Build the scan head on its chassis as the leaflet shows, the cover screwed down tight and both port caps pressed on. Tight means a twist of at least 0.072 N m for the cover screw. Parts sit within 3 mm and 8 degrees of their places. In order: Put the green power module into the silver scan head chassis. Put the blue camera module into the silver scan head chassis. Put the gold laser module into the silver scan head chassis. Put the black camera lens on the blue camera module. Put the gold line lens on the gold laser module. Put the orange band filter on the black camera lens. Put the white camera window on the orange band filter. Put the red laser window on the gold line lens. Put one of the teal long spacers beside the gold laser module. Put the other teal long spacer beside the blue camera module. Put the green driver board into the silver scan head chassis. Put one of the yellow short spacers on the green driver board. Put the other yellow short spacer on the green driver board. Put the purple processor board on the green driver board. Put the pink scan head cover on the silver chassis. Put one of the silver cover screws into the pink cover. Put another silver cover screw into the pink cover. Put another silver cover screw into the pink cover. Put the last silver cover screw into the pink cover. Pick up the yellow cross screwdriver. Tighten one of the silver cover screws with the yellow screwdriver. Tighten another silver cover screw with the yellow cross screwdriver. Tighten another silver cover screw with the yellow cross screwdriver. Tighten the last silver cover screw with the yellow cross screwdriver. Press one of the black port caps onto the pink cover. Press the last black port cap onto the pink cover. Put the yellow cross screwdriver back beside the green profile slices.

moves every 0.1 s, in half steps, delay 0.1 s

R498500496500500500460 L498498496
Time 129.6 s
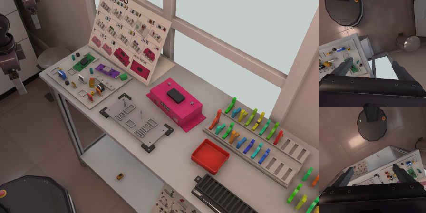C550 R388681425500600500459500591110e392574355 L362709543500600500459500591110e293617527

R502500494500502500460
R509502492500506500460
R528506482500516500460
R552512468500528500466e533520476
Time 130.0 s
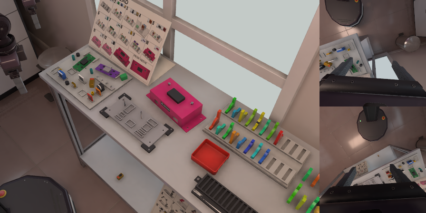C550 R389682424500600500462500593087e392574354 L362709543500600500459500591110e293617527

R573518456500538500500e544530466
R585522451500544500500e550538461
R589522449501546498500e547540459
R590522448501548498500e538538461
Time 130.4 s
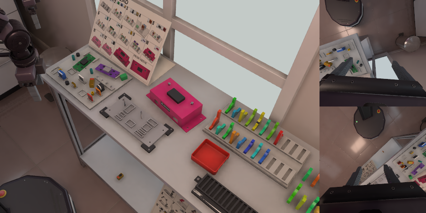C550 R406686415499600500491500600060e400581346 L362709543500600500459500591110e293617527

R590522447498548499500e536544463
R589522449498548499500e542554462
R589524449500548497500e544564459
R593524447500548497500e535558464
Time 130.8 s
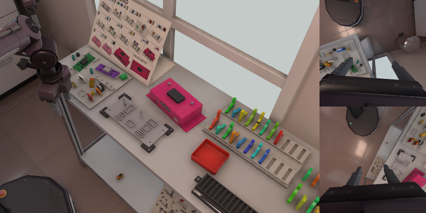C550 R426691404499600500528500596060e409591337 L362709543500600500459500591110e293617527

R592524446500548500500
R589522449500546500500
R591520450500546497500e520540488
R591520450500548497500e522542492
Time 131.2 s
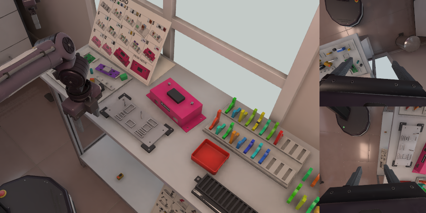C550 R446697393499600500560500580060e414601330 L362709543500600500459500591110e293617527

R585522451500546500500
R575520456500540500500
R555514468500530497500
R531506481500516497500
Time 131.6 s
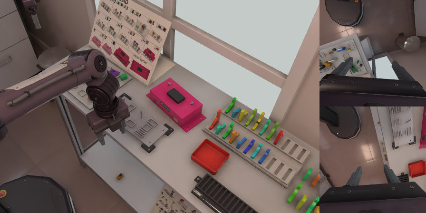C550 R464701383499600500582501557060e418608328 L362709543500600500459500591110e293617527

R510500490501506498500
hold
hold
hold
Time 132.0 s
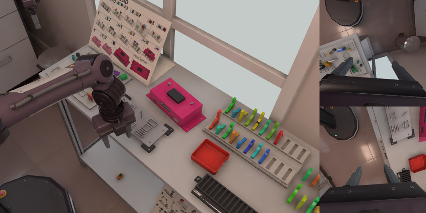C550 R467702381500600500585500553060e418609328 L362709543500600500459500591110e293617527

L498498499
hold
hold
R497498497
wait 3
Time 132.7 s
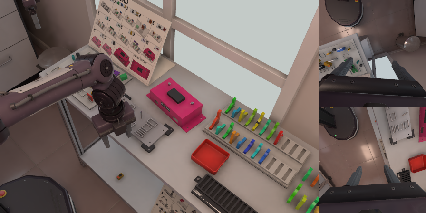C550 R467702382500600500585500553060e418609328 L362709543500600500459500591110e293617527

B502498502
B506492506
B512483512
B518474518
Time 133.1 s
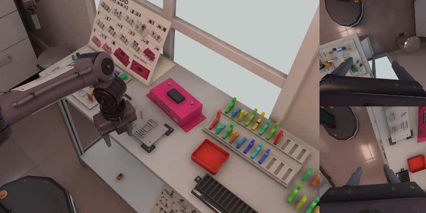C550 R469701383500600500584500554060e420609328 L362709543500600499458501591110e294617526

B523467523
B528461528
B533456532
B536452535
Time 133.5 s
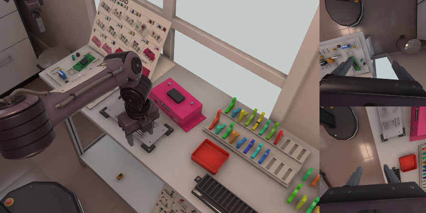C550 R487702384500600500580500560060e440609327 L368709536500600500451500587110e300617516

B538449538
B540447540
B540446540
B539446538
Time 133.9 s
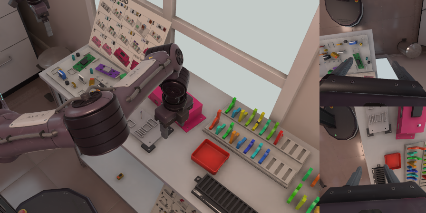C550 R512702392500600500572500569060e471609329 L376709529500600500441500581110e311617500

B538449537
B535453535
B532457532
R493496500 B527462527
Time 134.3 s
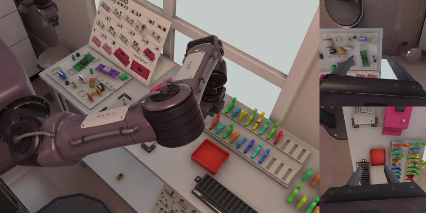C550 R537702400500600500564500577060e503609334 L386709521500600500433500574110e324617486

B522469523
B517476517
B512484511
B505492506
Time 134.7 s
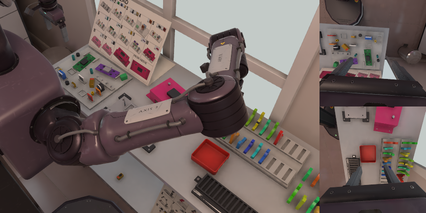C550 R550702406499600500559500581060e523609339 L392709518500600500428500569110e333618477

hold
hold
hold
hold
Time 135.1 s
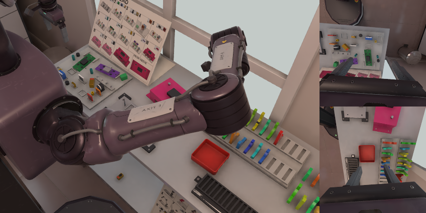C550 R549701407500600500559500581060e525609339 L391709518500600500428500569110e334618476

hold
hold
hold
hold
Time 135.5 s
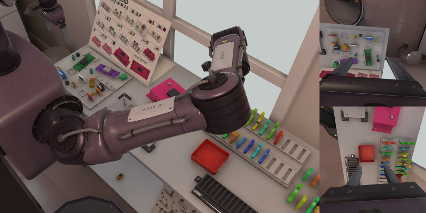C550 R550702408500600500559500581060e525609340 L392709518500600500428500569110e334617476

hold
hold
R499506498e500508509 L499506498e508502502
R501522497e500522509 L501520497e508516502
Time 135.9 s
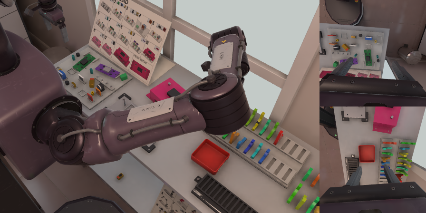C550 R550702408500600500559500581060e525609340 L392709518500600500428500569110e334617476

R501536497e501538506 L500534496e506532503
R501542497e501544506 L498540496e506538503
R498538496e501542506 L498538496e505538502
R498526496e498530505 L498524496e505526502
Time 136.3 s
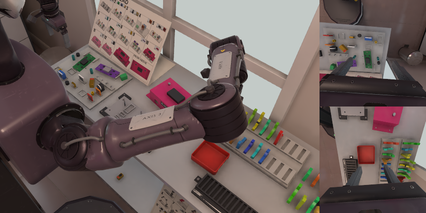C550 R550710408500600500559500581060e525616340 L392717518500600500428500569110e334624476

hold
hold
hold
hold
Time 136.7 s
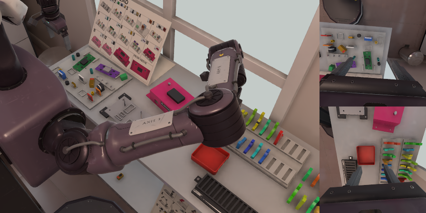C550 R550712407500600500559500581060e525620340 L392719518500600500428500569110e334628476

hold
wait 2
L496498497500498500500
L492500498499496498500
L489500497498496496500
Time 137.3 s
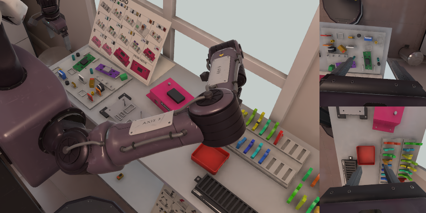C550 R550712408500600500559500581060e525620340 L392719518500600500427500569110e334628476

L486500496498494496500e494500497
L486500494496494497500e494500497
L486502491495492496500e491506496
L485504490494490494500e487510493
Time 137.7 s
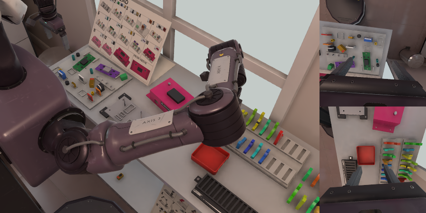C550 R550712408500600500559500581060e525619340 L389720517503600498425504566110e331630475

L485504490494490492500e487512493
L487508489494492492500e485516492
L492510484493492490500e485520492
L496512480490490490500e488522495
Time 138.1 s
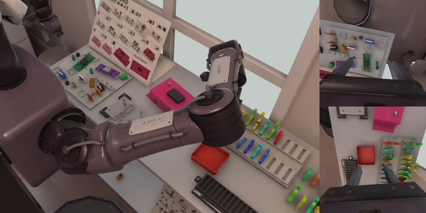C550 R550712408500600500559500581060e525620340 L387721516508599493421511560110e327634473

L499514478488492490500e490530498
L505514475487494489500e490534498
L513516473488494486500e489538497
L521516471488494486500e493544499
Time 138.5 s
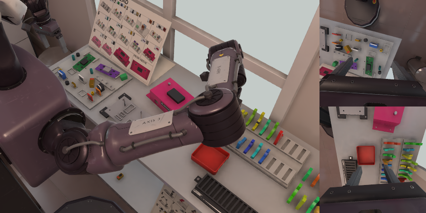C550 R550712408500600500559500581060e525620340 L387725512517597485418523553110e324640472

L529516466486498487500e498548505
L537516464484500486500e504552512
L545514462484502486500e508554511
L551510464485504485500e514552513
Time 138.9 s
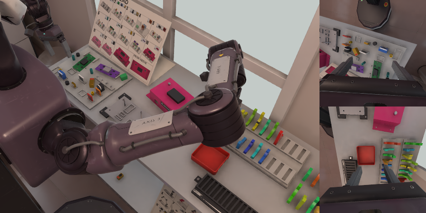C550 R550712407500600500559500581060e525620340 L394729506528593475420537548110e323648472

L557506463485508485500e522552516
L562504460486512487500e531544524
L567500460491516487500e537540528
L572498461496524484500e542534527
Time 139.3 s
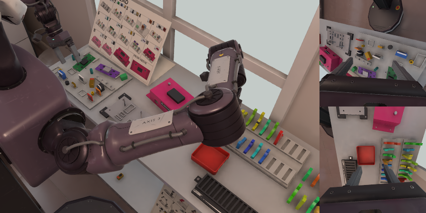C550 R550712408500600500559500581060e525620340 L406731498535586463428550547110e327657475

L575500458502534483500e547526529
L580500459509546479500e555516532
L579500458515554476500e561512533
L576496459519556476500e563504532
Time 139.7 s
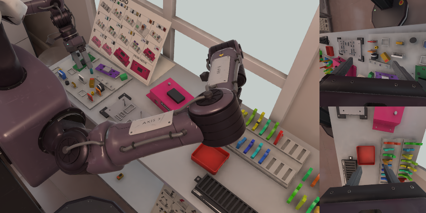C550 R550712408500600500559500581060e525620340 L423731490535582454450558564110e337662481

L570494461523558479500e566498530
L563492464525558480500e565486529
L554492469525556482500e563476525
L546492475526554484500e562468523
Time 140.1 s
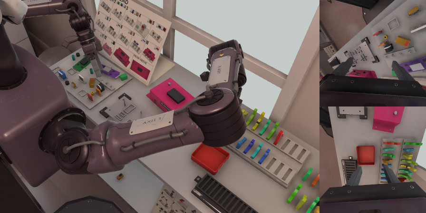C550 R550712408500600500559500581060e525620340 L439730482528584453493550586110e350661487

L538492482525554487500e562460519
L528490489527552490500e559458516
L524490498528548492500e554456512
L518490504527546495500e553454506
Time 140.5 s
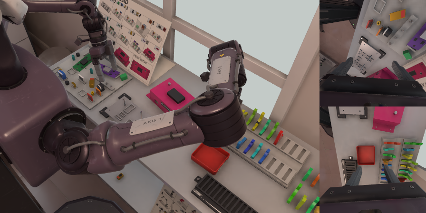C550 R550713407500600500559500581060e525620340 L448729478519590460534532588110e362653491

L510488510525544496500e548450501
L506488515524540498500e538450500
L503486519525536500500e537448496
L498486522523534501500e533454494
